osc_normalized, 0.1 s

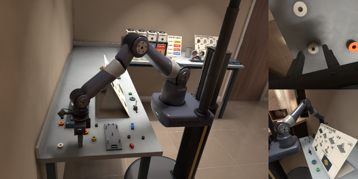R 590 229 37, -1 0 -100, 0 -100 0, 44. Base. Camera 554 989 676, -22 -88 -43, -98 19 11

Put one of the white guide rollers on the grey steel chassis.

[0.002, 0.000, -0.032, 0.000, 0.000, 0.000, 0.20, 0.000, 0.000, 0.000]
